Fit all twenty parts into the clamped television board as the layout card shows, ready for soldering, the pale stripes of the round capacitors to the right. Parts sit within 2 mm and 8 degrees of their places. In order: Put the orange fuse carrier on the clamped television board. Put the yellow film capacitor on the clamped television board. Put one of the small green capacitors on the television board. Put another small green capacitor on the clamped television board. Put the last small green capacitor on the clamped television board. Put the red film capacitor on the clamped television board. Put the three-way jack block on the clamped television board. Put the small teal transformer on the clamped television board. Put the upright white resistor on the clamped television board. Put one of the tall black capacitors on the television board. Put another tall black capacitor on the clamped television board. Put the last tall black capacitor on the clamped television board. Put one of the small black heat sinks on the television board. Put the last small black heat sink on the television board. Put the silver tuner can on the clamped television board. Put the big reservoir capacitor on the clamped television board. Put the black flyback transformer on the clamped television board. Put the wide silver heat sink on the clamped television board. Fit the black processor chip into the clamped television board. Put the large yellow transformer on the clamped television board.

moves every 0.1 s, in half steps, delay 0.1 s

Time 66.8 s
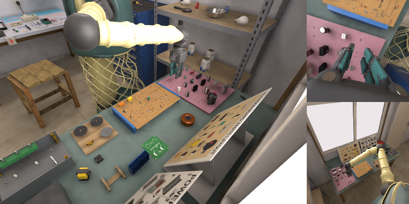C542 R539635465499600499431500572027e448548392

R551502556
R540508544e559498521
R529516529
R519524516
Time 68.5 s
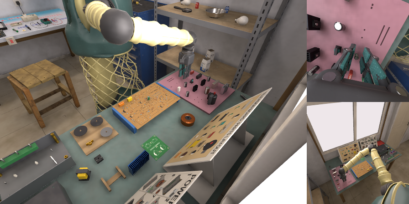C542 R552648480500600500431500572023e472548400

R500514500
hold
R499502502502500501503
R499500502502500501485
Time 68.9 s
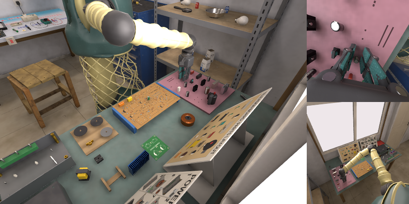C542 R552651480500600500431500572023e473549401

hold
hold
hold
hold
R500500500500500500495
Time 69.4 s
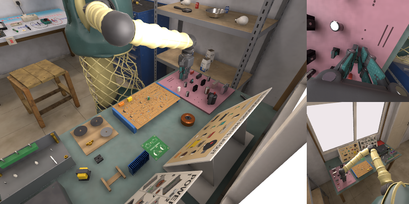C542 R552651480500600501431499572012e473550400

hold
hold
R501490502
R501480502
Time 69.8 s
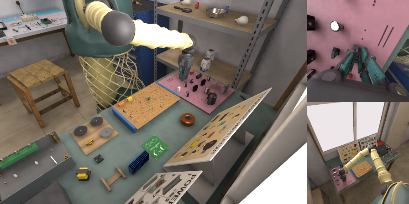C542 R552651480499600501431499572012e473550400

R499466502
R500454500
R499446498e483484495
R493446494
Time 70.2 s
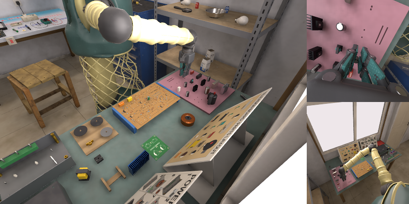C542 R552643480500600501431499572012e471547400

R486456482498500499500
R476468466
R464482450
R453494437
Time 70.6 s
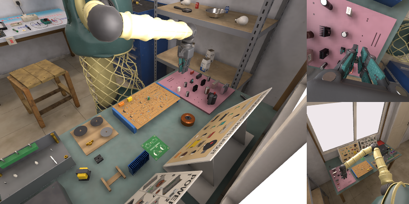C542 R549635474500600500431500572012e464544398

R444498424e401530468
R440498419
R438500416
R440500417
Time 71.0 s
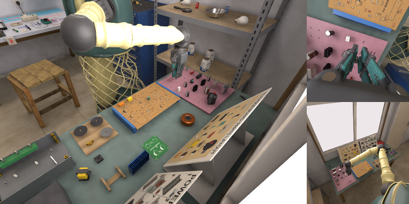C542 R536634458501600500431500572012e443550391

R440500417
R441498415
R443498415e396552500
R443500420
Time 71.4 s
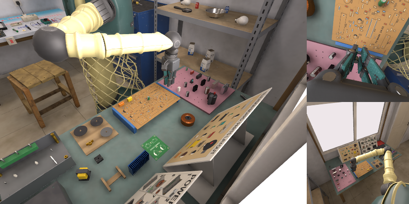C542 R524634439501600500431500572012e418558388

R449502430
R458500441
R471506455
R480510467e472510505
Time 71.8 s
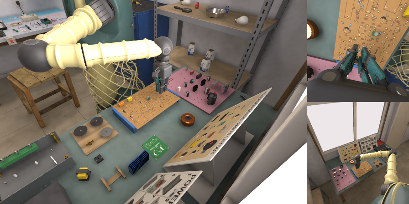C542 R513635425500600500431500572012e399569390

R487520480
R493528488
R495528495
R499520498
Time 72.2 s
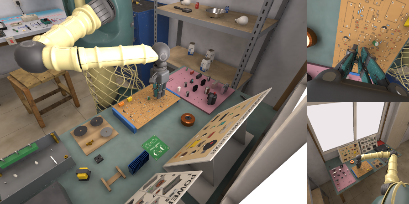C542 R511640420500600500431500572012e395571390

hold
hold
R501498502
hold
hold
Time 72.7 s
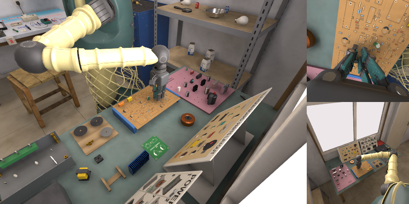C542 R511642420500600500431500572012e395571390

R499502502
R501504504
R501504504499502502500
R503504505
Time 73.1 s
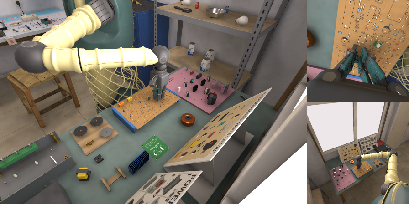C542 R511642420500600500431500573012e395571390

R501504502
R499506502
R499508502
R499510502
